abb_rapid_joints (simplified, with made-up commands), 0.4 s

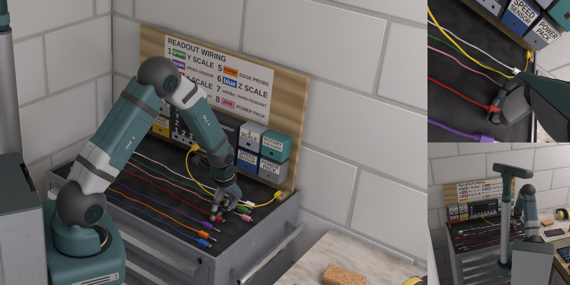R joints -16 33 115 15 4, 510 151 6, -34 -5 -94, 92 21 -34, 7, tips 13 19 125, 20 43 117, 5 40 64. Torso joints 732. Base. Camera -255 -1235 1118, 41 78 -48, 90 -43 6
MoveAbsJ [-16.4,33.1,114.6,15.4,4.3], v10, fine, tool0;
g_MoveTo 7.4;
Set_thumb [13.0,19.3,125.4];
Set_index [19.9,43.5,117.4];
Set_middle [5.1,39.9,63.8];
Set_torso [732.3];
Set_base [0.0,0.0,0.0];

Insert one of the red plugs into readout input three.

MoveAbsJ [-17.1,30.3,114.4,18.0,3.3], v60, fine, tool0;
g_MoveTo 0.0;
Set_thumb [14.9,32.2,123.5];
Set_index [19.8,38.9,114.7];
Set_middle [5.0,39.5,64.4];
